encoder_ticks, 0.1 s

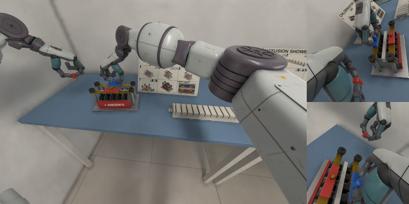R joints 130 -11 -86 63 109 -61 -29, 668 443 129, 0 0 -100, -17 99 0, 20, tips 25 30 134, 26 87 135, 9 55 92. L joints 140 98 -89 99 108 -73 -29, 585 640 166, 0 0 -100, -86 50 0, 6, tips 25 -38 133, 27 -74 136, 9 -56 79. Torso joints 293. Camera 253 31 431, 71 28 -65, 37 -93 0
3525,1918,1065,2765,3290,1351,1719,20,25,30,134,26,87,135,9,55,92,3638,3159,1035,3176,3276,1222,1716,6,25,-38,133,27,-74,136,9,-56,79,293

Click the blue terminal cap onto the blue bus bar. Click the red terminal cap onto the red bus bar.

3527,1918,1067,2764,3291,1349,1719,20,25,31,134,26,86,135,9,54,93,3638,3159,1035,3176,3276,1222,1716,0,25,-42,131,27,-69,134,9,-55,79,293
